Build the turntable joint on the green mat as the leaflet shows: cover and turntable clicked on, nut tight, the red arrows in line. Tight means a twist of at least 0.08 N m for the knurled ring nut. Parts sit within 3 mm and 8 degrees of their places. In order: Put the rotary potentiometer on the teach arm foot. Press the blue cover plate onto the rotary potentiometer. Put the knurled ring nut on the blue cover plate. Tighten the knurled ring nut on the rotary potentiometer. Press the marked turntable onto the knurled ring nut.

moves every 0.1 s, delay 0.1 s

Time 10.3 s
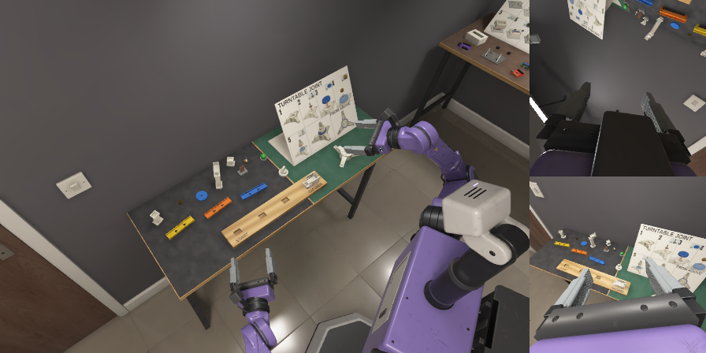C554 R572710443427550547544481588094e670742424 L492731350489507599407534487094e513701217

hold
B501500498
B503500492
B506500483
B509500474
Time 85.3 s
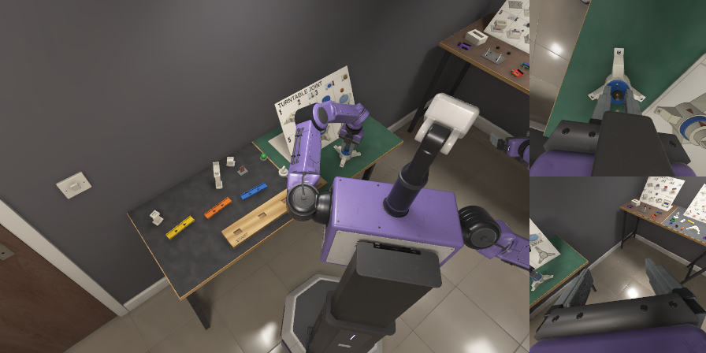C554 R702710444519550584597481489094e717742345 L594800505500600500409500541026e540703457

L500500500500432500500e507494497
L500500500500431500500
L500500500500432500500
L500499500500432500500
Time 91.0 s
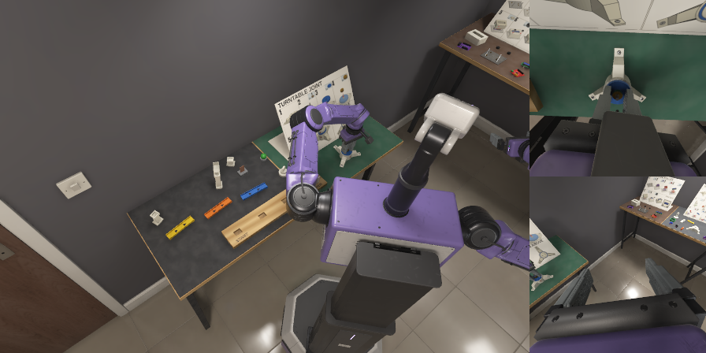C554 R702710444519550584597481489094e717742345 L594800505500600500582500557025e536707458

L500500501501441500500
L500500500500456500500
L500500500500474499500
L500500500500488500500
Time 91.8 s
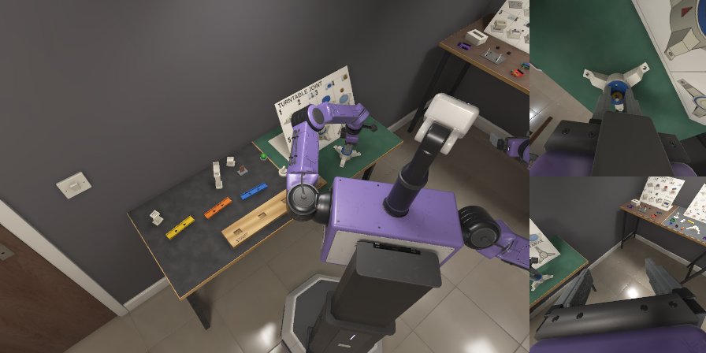C554 R702710444519550584597481489094e717742345 L594800505500600500516500599025e537706458

hold
L500500500500500500500
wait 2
L500500500500513500500
L500500500500526500500
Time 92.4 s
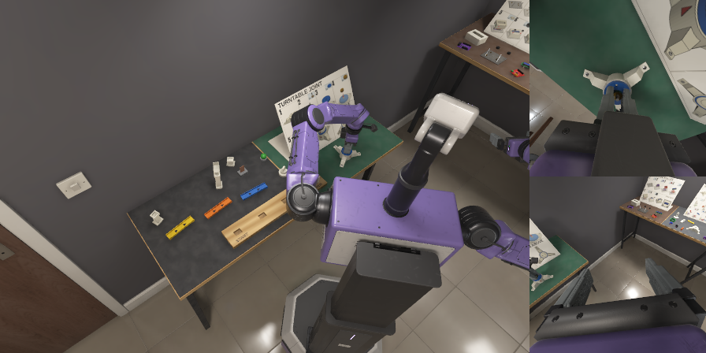C554 R702710444519550584597481489094e717742345 L594800505500600500517500599016e537706458

L500500500500535500500
L500500499500536500500
L500500499500526500500
hold
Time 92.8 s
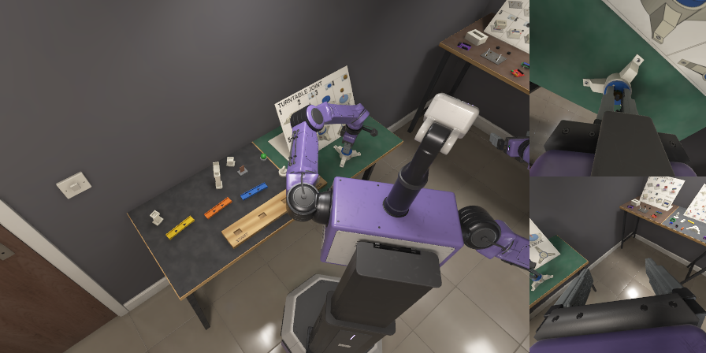C554 R702710444519550584597481489094e717742345 L594800505500600500550500587016e536707458

hold
hold
hold
L500500501500513500500e501498499
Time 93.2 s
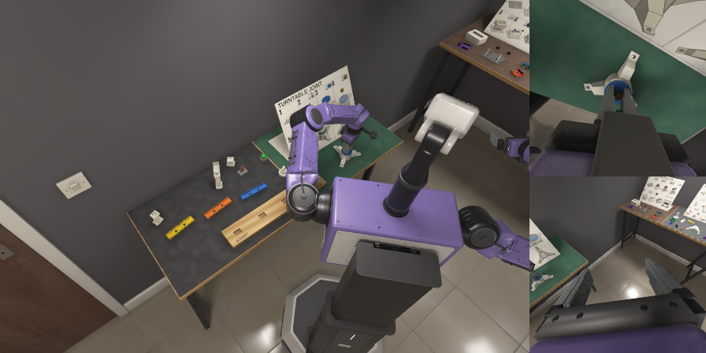C554 R702710444519550584597481489094e717742345 L594800505500600500560500580016e536707458

L500500501500526500500
L500500500500535500500
L500500500500536500500
L500500499500526500500
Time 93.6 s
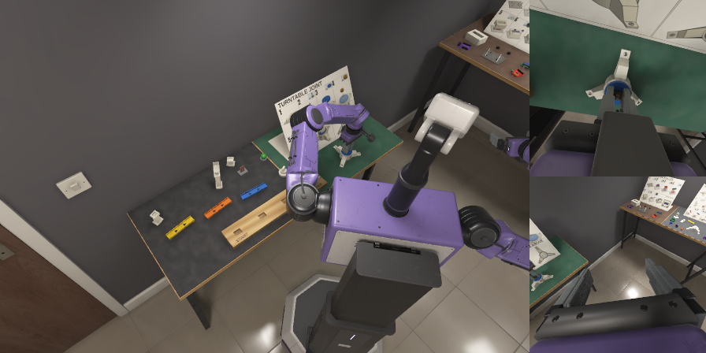C554 R702710444519550584597481489094e717742345 L594800506500600500581500559016e536707458

hold
hold
hold
hold
L500500500500485500500
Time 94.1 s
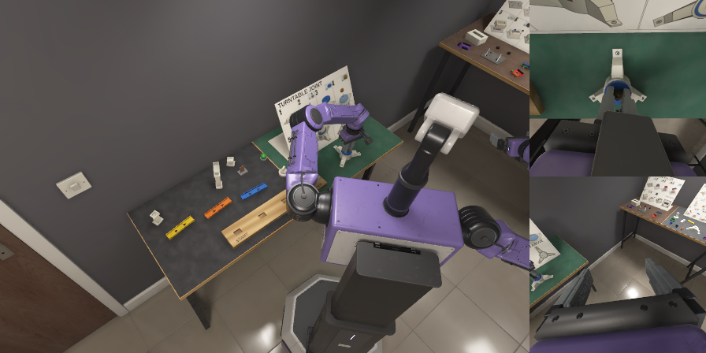C554 R702710444519550584598481489094e717742345 L594800505500600501589500545016e536707458

L500500500500473500500
L500500500500474500500
hold
L500500500500495499500
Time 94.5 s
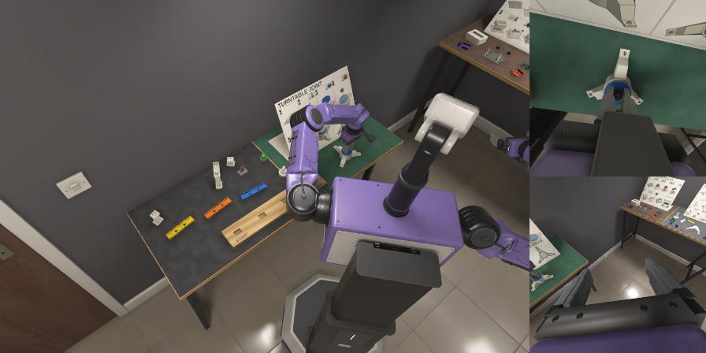C554 R702710444519550584597481489094e717742345 L594800505500600500577500564016e536707458

hold
hold
L499500500500500500512
hold
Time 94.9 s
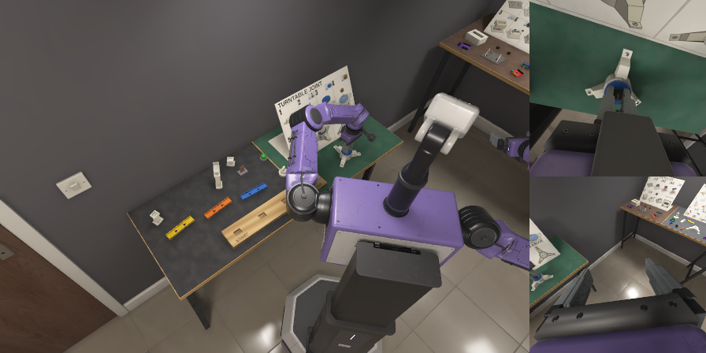C554 R702710444519550584597481489094e717742345 L594800505500600500574500567016e536707458

hold
L500500500
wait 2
L498482499501499499500
L493465498504497498507
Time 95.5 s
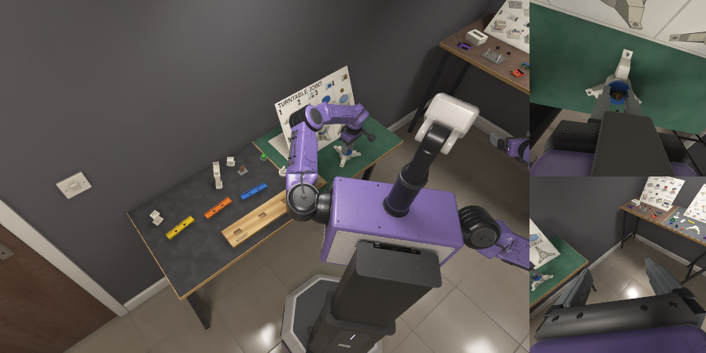C554 R702710444519550584597481489094e717742345 L594800505500600500574500567028e536707458

L476460492508494496500e462458489
L458469484512491494508
L445480478514490493500
L440488476514489493505
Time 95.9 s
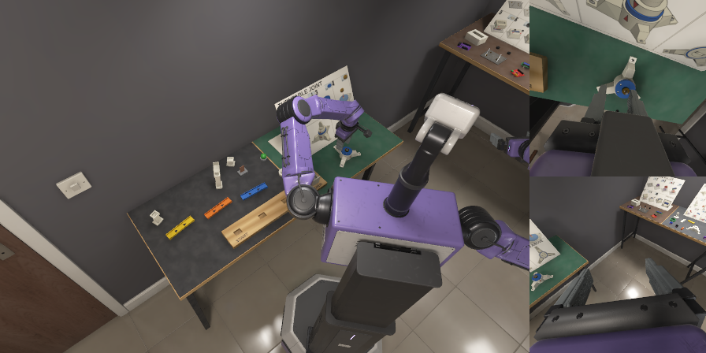C554 R702710444519550584598481489094e717742345 L585788502505599512568488572040e524695455

L439493475514488494500
L439496474513488495505
L439498472508488498500
L438500471503488501500
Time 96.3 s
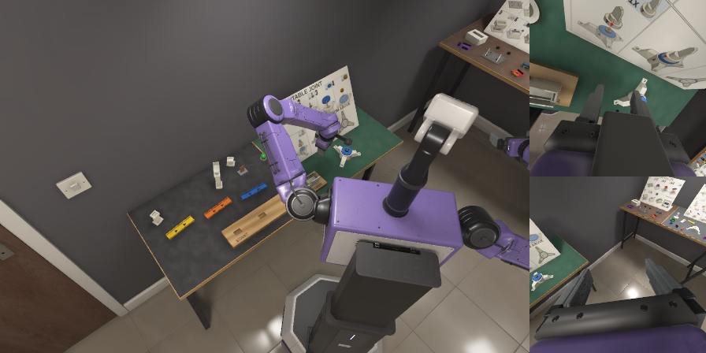C554 R702710444519550584598481489094e717742345 L563785494509595530556471577050e502684444

L436502472499488504500
L435505472498488504500
L435506472498488504500
L437507472498488503500
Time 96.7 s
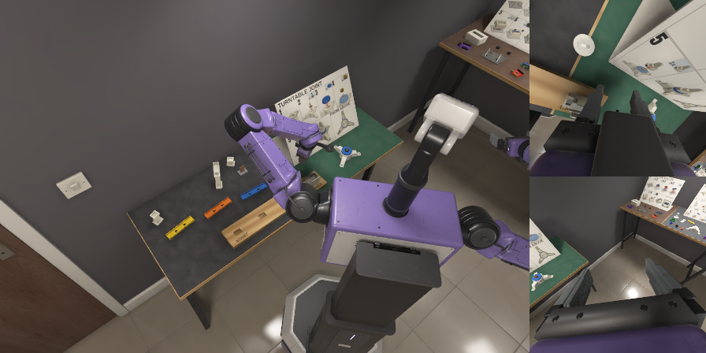C554 R702710444519550584598481489094e717742345 L541785484502595531546471584050e486682431

L444507474498489501500e469503460
L453507478499491500500
L470505486499494500500
L485503494
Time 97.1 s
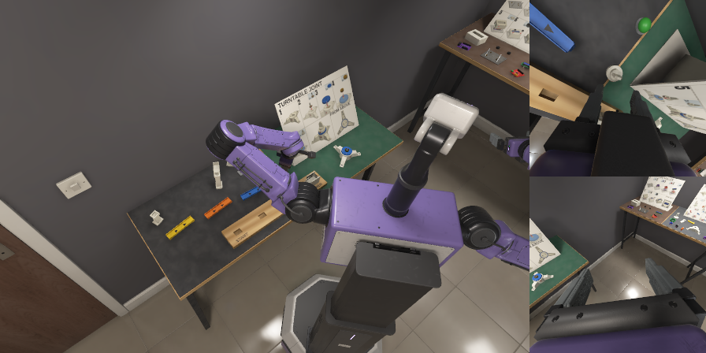C554 R701709444519550585598481489094e717742345 L523787475499595530535472589050e474684416

hold
hold
hold
hold
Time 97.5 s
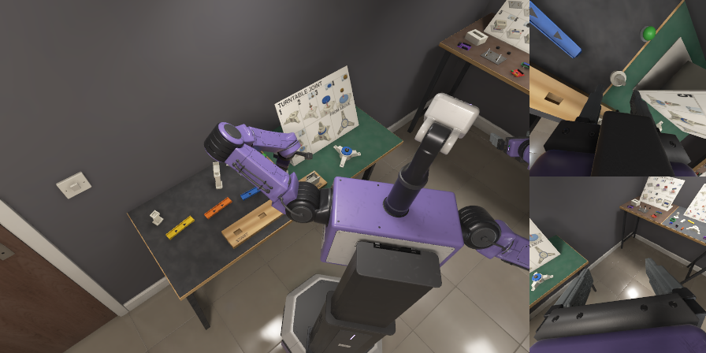C554 R702710444519550584598481489094e717742345 L521788474498596529534473590050e473684413

hold
L500509504495497499496
L501518508489493498492
L501526511485491498500
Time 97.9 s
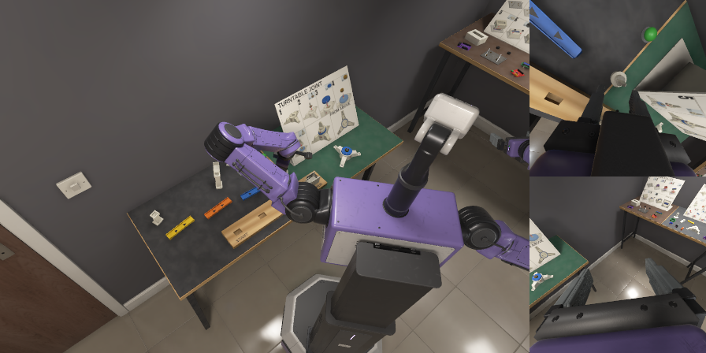C554 R702709444519550584597481489094e717742345 L521789474498596526532476592042e473684414

L501528513484490497500
L501527512484491497500
L501526511485491498500
L501524507490494499500
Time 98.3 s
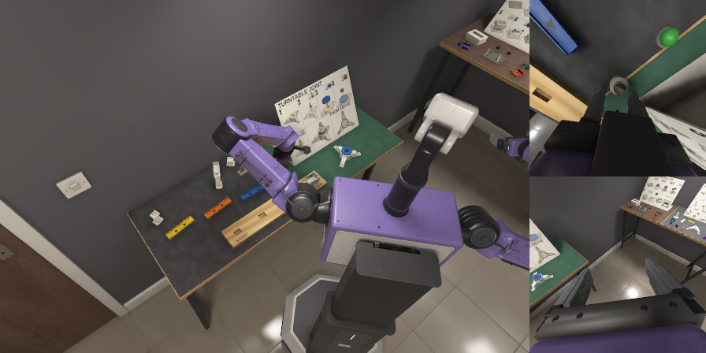C554 R702710444519550584597481489094e717742345 L521799479499600507520494598042e476690426

L501522503
L501515501
hold
hold
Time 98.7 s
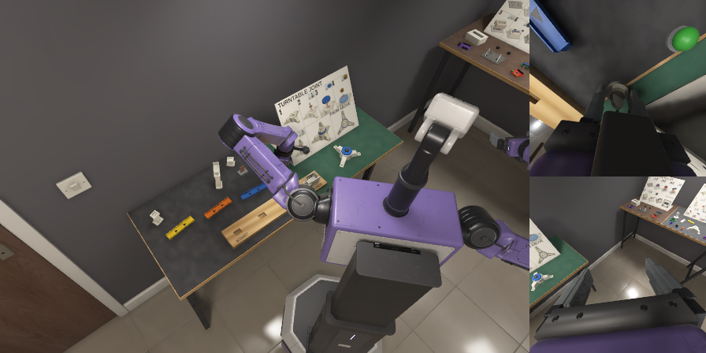C554 R702710444519550584597481489094e717742345 L522806480499600500517500599042e480695433

hold
hold
L500500500500500499460
L500500500500500500460
L499500500500500500460
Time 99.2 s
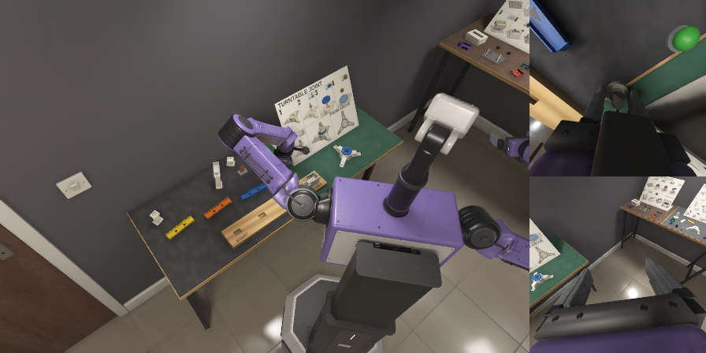C554 R702710444519550584597481489094e717742345 L522806480499600500517500599042e480695433

L500500500500500500490
L500500500500500500490
L500500500500500500490
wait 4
L502480501503502500500
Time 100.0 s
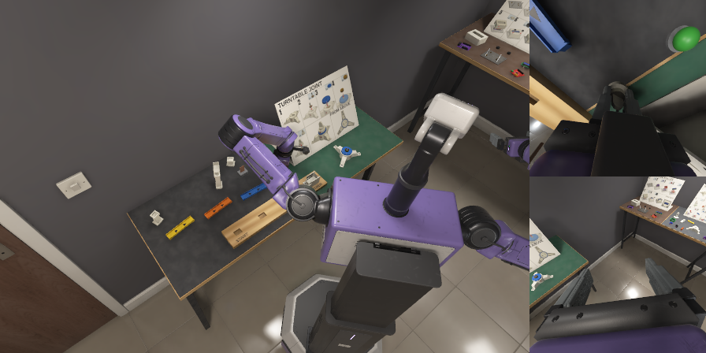C554 R702710444519550584597481489094e717742345 L522806480500600500517500599025e480695433

L506462504507504500500
L519449509512506500500
L532451513514507500500
L547463520516508500500
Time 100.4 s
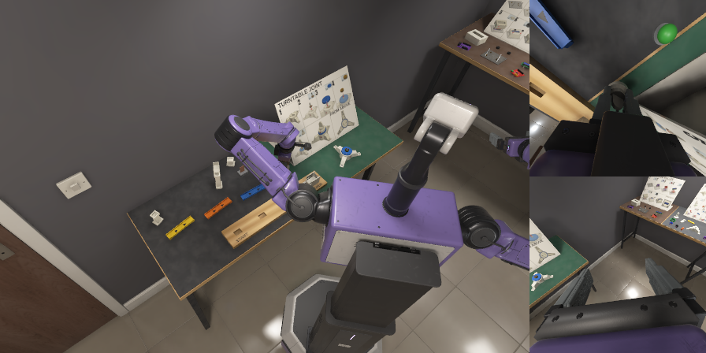C554 R701710444519550584597481489094e717742345 L524796482500600508520493598025e478691428

L558478524516508498500
L565490526514509496500
L568496525512509495500
L567499523505509496500
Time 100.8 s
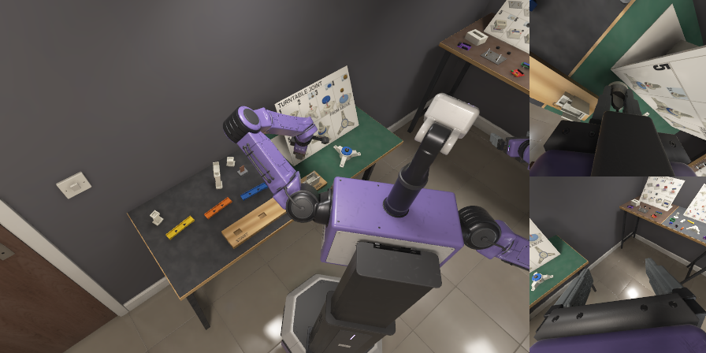C554 R702710444519550584597481489094e717742345 L542786489502597526529475592025e486685433

L567500522498509498500
L567501521491509500500
L567501520487508502500
L566502518485508504500
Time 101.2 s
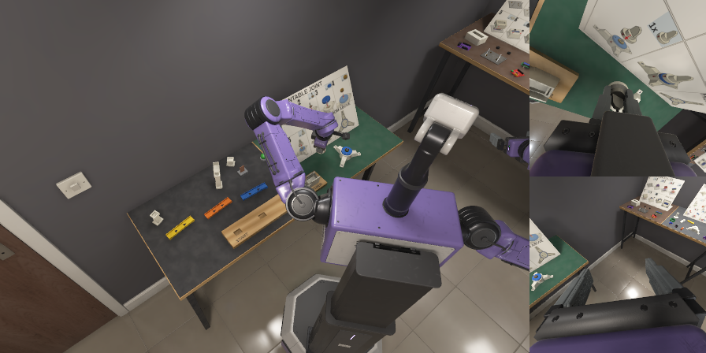C554 R702709444519550584597481489094e717742345 L568786499507597524540476589025e508688448

L564504517484508505500
L555509514485508505500
L544514510488506505500
L527515506493504503500
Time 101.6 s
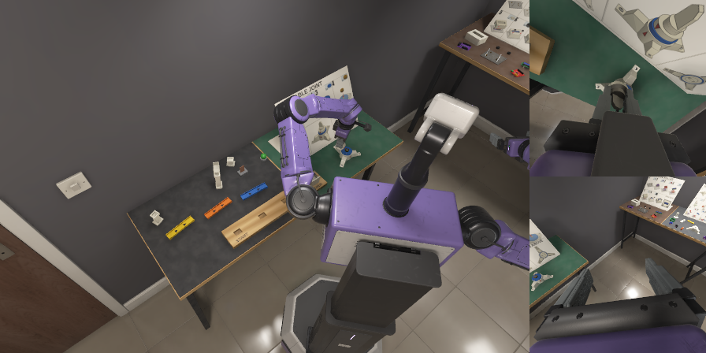C554 R702710444519550584597481489094e717742345 L587787504502600506548493588025e525696455

L512512502
L502507500
hold
L499501500
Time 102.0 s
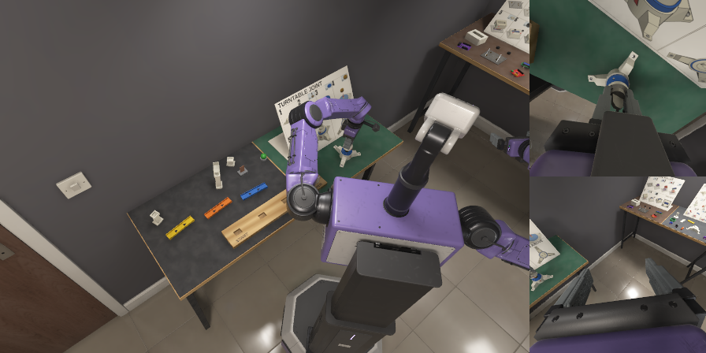C554 R702710444519550584597481489094e717742345 L594792506500600500551500586025e535702457

hold
hold
hold
L500501500500501500500
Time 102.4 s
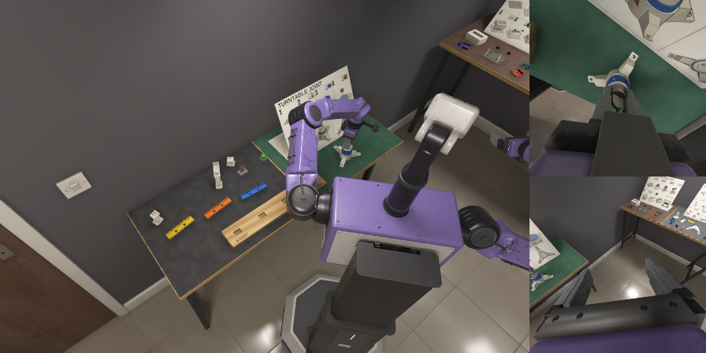C554 R702710444519550584598481489094e717742345 L594792506500600500551500586025e535702457

L501503500
L501505500
L500505501
L500505501
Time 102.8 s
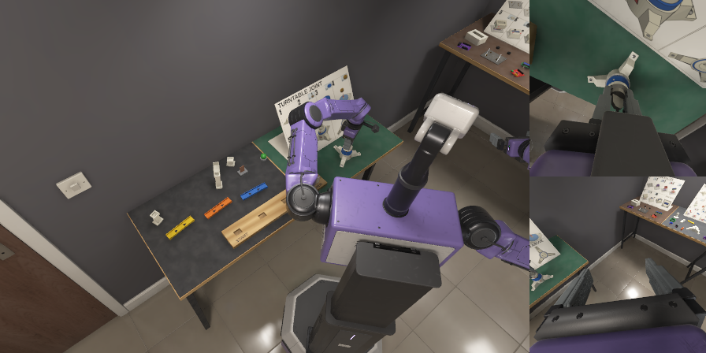C554 R702710444519550584597481489094e717742345 L594793506500600500552500586025e535703457

L500506500
L500506499
L500506500
L500506500
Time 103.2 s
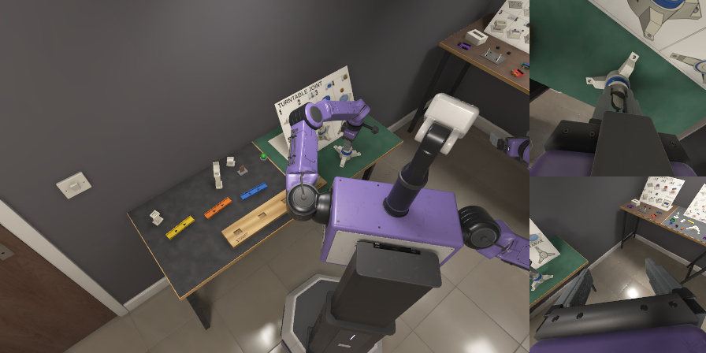C554 R702710444519550584597481489094e717742345 L594795506500600500551500586025e535704457

L500505500
hold
hold
hold
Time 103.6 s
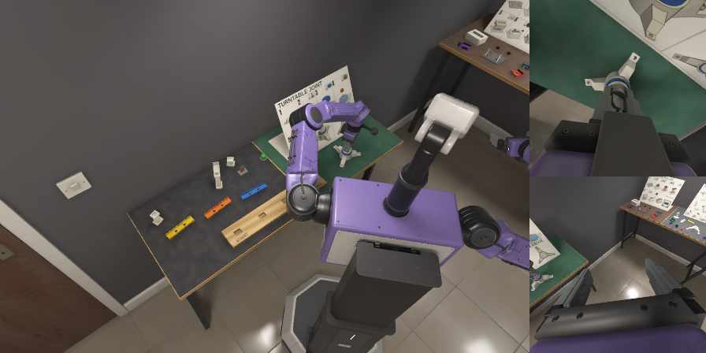C554 R702710444519550584597481489094e717742345 L594797506500600500551500586025e536705457

L500503500
L500505500
L500507500
L499509500
L499511500
